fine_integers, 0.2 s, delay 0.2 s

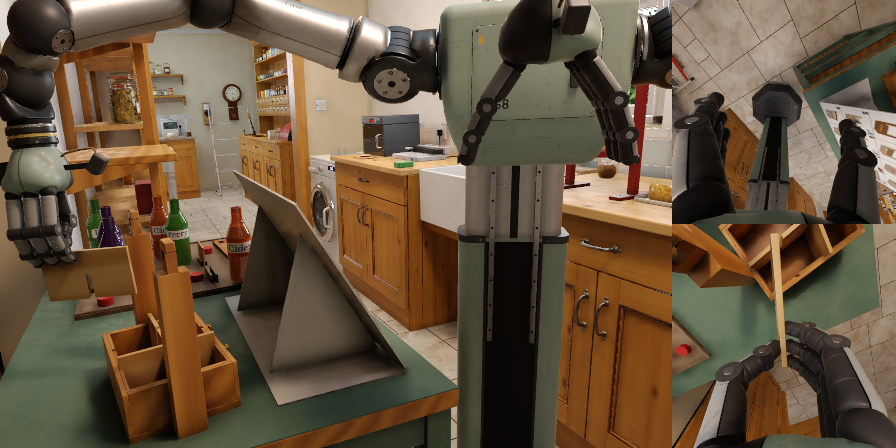R 478 -670 1047, 5 7 -100, 97 24 7, 0, tips 0 -10 144, 23 7 146, 0 7 146, -23 7 146. L 486 -41 1175, 0 0 -100, 0 -100 0, 126, tips 0 76 145, 23 -74 147, 0 -74 147, -23 -74 147. Base. Camera 1036 -131 1227, -95 -23 -23, -22 97 -5
47841,-67015,104653,-19288,-24745,-1407,0,0,-1026,14392,2303,741,14614,0,702,14624,-2303,659,14648,48567,-4112,117474,-31398,-7,54,12610,0,7575,14485,2303,-7408,14653,0,-7408,14653,-2303,-7408,14653,0,0,0

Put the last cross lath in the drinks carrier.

48545,-58292,105059,-13453,-27961,-1676,0,0,1774,12692,2303,-815,13860,0,-957,13794,-2303,-983,13813,48316,-4143,117594,-31411,-2,15,12610,0,7575,14485,2303,-7408,14653,0,-7408,14653,-2303,-7408,14653,1,3,2
